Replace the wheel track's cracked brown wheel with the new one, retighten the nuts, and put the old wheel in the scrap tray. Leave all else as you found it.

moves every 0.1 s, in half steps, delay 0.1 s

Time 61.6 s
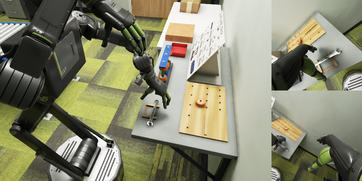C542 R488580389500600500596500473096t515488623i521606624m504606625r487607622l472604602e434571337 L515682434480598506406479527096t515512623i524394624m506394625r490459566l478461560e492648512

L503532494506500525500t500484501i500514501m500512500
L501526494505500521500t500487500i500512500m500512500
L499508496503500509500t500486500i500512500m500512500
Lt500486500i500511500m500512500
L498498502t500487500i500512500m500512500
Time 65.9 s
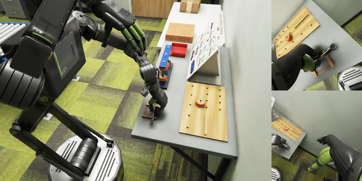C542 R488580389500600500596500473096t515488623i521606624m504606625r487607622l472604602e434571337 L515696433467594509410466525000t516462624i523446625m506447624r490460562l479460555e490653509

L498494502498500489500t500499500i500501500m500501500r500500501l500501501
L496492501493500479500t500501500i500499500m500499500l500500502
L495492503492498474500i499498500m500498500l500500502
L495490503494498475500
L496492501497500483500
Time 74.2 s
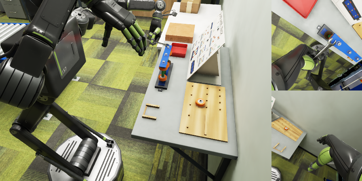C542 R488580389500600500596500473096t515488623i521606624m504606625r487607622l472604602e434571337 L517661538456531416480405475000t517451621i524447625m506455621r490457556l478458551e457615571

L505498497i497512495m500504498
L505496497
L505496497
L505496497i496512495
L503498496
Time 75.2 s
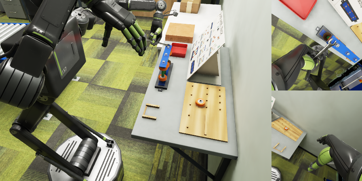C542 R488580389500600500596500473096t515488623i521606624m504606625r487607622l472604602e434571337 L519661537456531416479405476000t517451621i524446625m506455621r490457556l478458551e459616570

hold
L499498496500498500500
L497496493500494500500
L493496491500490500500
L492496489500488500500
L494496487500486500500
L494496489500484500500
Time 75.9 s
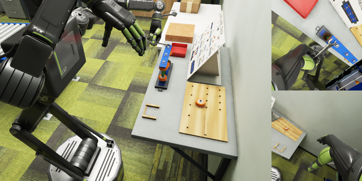C542 R488580389500600500596500473096t515488623i521606624m504606625r487607622l472604602e434571337 L519661535461531413481405475000t517451621i524446625m506455621r490457556l478458551e456615571

L494498489500484500500
L494498489500486498500
L495496491500488498500
L497496493500492500500
L499498494500494500500
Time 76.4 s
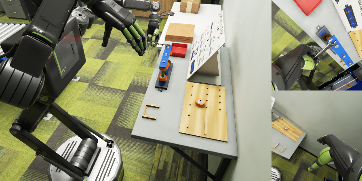C542 R488580389500600500596500473096t515488623i521606624m504606625r487607622l472604602e434571337 L519661533474531409484405472000t517451621i524446625m506455621r490457556l478458551e451612573

L501498496
L505498497
L507498495
L511496496
L513496496
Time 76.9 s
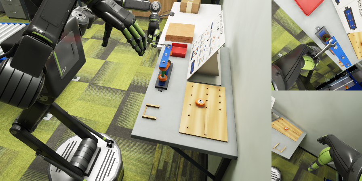C542 R488580389500600500596500473096t515488623i521606624m504606625r487607622l472604602e434571337 L520661532476531408485405472000t517451621i524446625m506455621r490457556l478458551e451612573

L515498494
L515498494
L515498492
L515498492
L513500492
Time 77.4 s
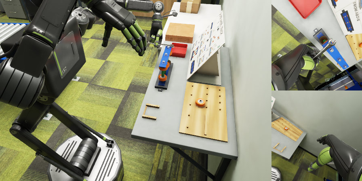C542 R488580389500600500596500473096t515488623i521606624m504606625r487607622l472604602e434571337 L525662531476531408485405472000t517451621i524446625m506455621r490457556l478458551e455615571

L511500494
L511498494
L513498496
L511498498
L507498497
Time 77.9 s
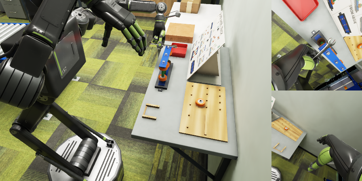C542 R488580389500600500596500473096t515488623i521606624m504606625r487607622l472604602e434571337 L529662529476531408485405472000t517451621i524446625m506455621r490457556l478458551e459617569

L505498497
L503498496
L501496496
hold
hold
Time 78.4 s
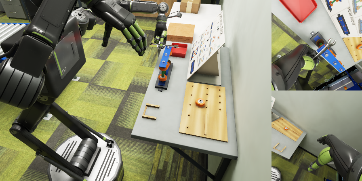C542 R488580389500600500596500473096t515488623i521606624m504606625r487607622l472604602e434571337 L531662529476531408485405472000t517451621i524446625m506455621r490457556l478458551e461617568

hold
hold
L498498498
L500498498
hold
L500496498
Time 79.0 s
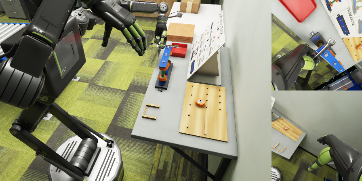C542 R488580389500600500596500473096t515488623i521606624m504606625r487607622l472604602e434571337 L531662529476531408485405472000t517451621i524446625m506455621r490457556l478458551e461617568

L500496498
hold
L498498498
hold
Lt500492497i498509496m499500500r500501502l500501501
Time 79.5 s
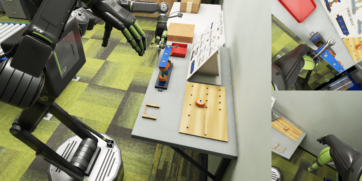C542 R488580389500600500596500473096t515488623i521606624m504606625r487607622l472604602e434571337 L531662529476531408485405472000t517451621i524446625m506455621r490457556l478458551e462618568

Lt498504501i499502498m500493502r500502505l501501503
Lt498513504i500497500m501487504r501504507l501503506
Lt498514503i500496500m501487504r500502507l501502507
Li499497500
Lt499509501i500496500m500493501r500499503
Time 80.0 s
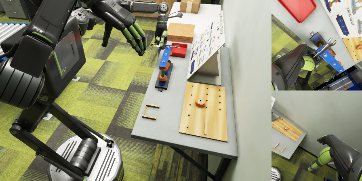C542 R488580389500600500596500473096t515488623i521606624m504606625r487607622l472604602e434571337 L531662528476531408485405472003t516461624i524442625m507444624r490460564l479461558e462618568

Lr500500502l500500501
Lt500505500i500496500m500495500
hold
hold
hold
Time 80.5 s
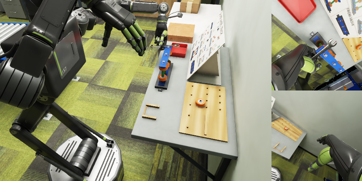C542 R488580389500600500596500473096t515488623i521606624m504606625r487607622l472604602e434571337 L531662529476531408485405472017t515469624i524437625m507437625r490460566l478461559e462618568

hold
hold
hold
hold
hold
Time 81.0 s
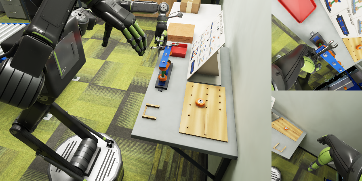C542 R488580389500600500596500473096t515488623i521606624m504606625r487607622l472604602e434571337 L531662529476531408485405472018t515470624i524437625m507436625r490460566l478461559e462618568

hold
hold
hold
hold
hold
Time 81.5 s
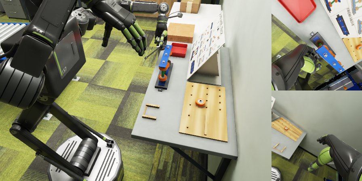C542 R488580389500600500596500473096t515488623i521606624m504606625r487607622l472604602e434571337 L531662529476531408485405472018t515470624i524437625m507436625r490460566l478461559e462618568

hold
hold
hold
hold
L498496498501500506500
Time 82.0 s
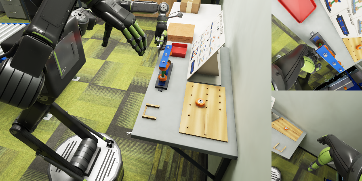C542 R488580389500600500596500473096t515488623i521606624m504606625r487607622l472604602e434571337 L531662529476531408485405472018t515470624i524437625m507436625r490460566l478461559e462618568

L500494498504500511500
L500496498506500515500
L500496498504500515500
L496496497502500511500
hold
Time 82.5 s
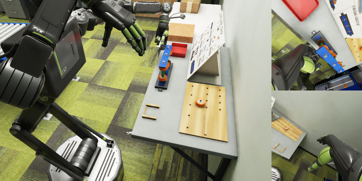C542 R488580389500600500596500473096t515488623i521606624m504606625r487607622l472604602e434571337 L532662528473531409496405469018t515470624i524437625m507436625r490460566l478461559e466619565

L490498500
L486498500
L484498499
L484496499
L488496500
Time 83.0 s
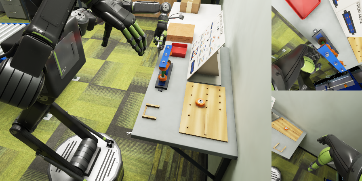C542 R488580389500600500596500473096t515488623i521606624m504606625r487607622l472604602e434571337 L529662529472531409497405469018t515470624i524437625m507436625r490460566l478461559e465618566

L492496499
hold
L496498499
hold
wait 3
Le502508498
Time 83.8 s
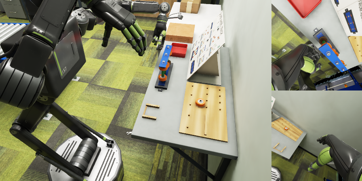C542 R488580389500600500596500473096t515488623i521606624m504606625r487607622l472604602e434571337 L528662529472531409497405469018t515470624i524437625m507436625r490460566l478461559e463618567

Le498518498
hold
Le503518496
L498496498e503526494
Le499530494
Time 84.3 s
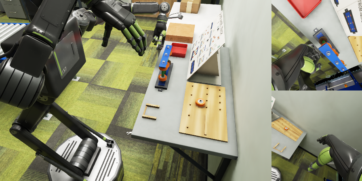C542 R488580389500600500596500473096t515488623i521606624m504606625r487607622l472604602e434571337 L528662529472531409497405469018t515470624i524437625m507436625r490460566l478461559e463621567

Le503528492
Le506530491
Le504530490
Le504532488
Le507534485
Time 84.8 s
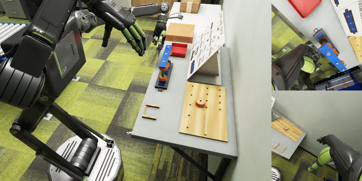C542 R488580389500600500596500473096t515488623i521606624m504606625r487607622l472604602e434571337 L528662529473531409497405469018t515470624i524437625m507436625r490460566l478461559e463629565

Le509538481
Le510538479
L496498499e507530483
L472494510e477498516
L440492522e434452556
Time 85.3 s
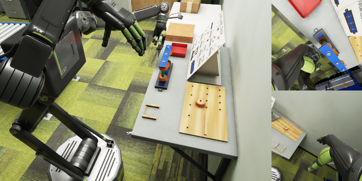C542 R488580389500600500596500473096t515488623i521606624m504606625r487607622l472604602e434571337 L528662529473531409497405469018t515470624i524437625m507436625r490460566l478461559e465638561

L431492527e425434561
L441494523e442438543
L454498519e455466525
L459500517e461498514
L456506521511500498500
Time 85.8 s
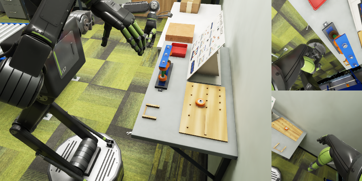C542 R487579389500600500596500473096t515488623i521606624m504606625r487607622l472604602e434571337 L513661536473531409496405469018t515470624i524437625m507436625r490460566l478461559e449626572

L451514526523496494500
L450516530530492491500
L444524535534490489500e433536501
L434536546544488489500e416526502
L427548549553488486500e406534493
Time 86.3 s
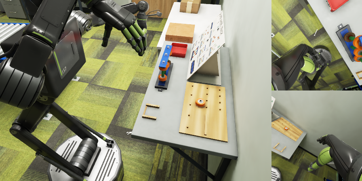C542 R488580389500600500596500473096t515488623i521606624m504606625r487607622l472604602e434571337 L500668545481554418493416446018t515470624i524437625m507436625r490460566l478461559e434636573

L426558541557486485500e401540484
L429568527555486487500
L430582507548486494500
L435594489541488499500
L437600475536488500500
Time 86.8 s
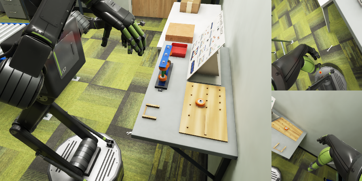C542 R487579389500600500596500473096t515488623i521606624m504606625r487607622l472604602e434571337 L481689554497587452496452413018t515470624i524437625m507436625r490460566l478461559e409645569

L442600468536488500500e464508484
L445600467536488500500e482512487
L447602467535490500500e495526483
L451608468532490501500e503546472
L455612468530488501500e507562459
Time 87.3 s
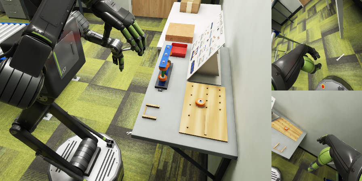C542 R487579389500600500596500473096t515488623i521606624m504606625r487607622l472604602e434571337 L466717547500598482506482402018t515470624i524437625m507436625r490460566l478461559e400650564

L462614469522490502500e504568450
L468616470516492503500e503566446
L474614473514492502500e506564440
L478614476514492500500e511562435
L482614477512492502500e517560432
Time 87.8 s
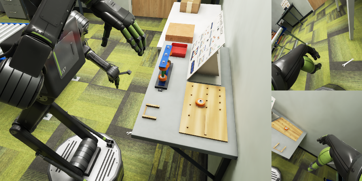C542 R487579389500600500596500473096t515488623i521606624m504606625r487607622l472604602e434571337 L457749540500600501515501401018t515470624i524437625m507436625r490460566l478461559e401667550

L487596482510492502500e522548441
L494552489
hold
L500498500500500500500
hold
Lt500501501i500499501
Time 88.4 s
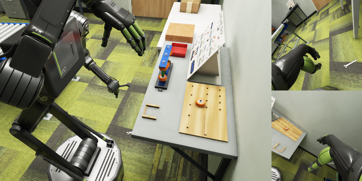C542 R487579389500600500596500473096t515488623i521606624m504606625r487607622l472604602e434571337 L455765537499600507519507402018t515470624i524437625m507436625r490460566l478461559e405677539

Lt500508502i500490502m499506496
Lt499522503i497475503m498517481
Lt500534500i495466499m499518465
Lt500533497i495469496m502514460
Lt501522496i494482495m501504474
Lm500501488
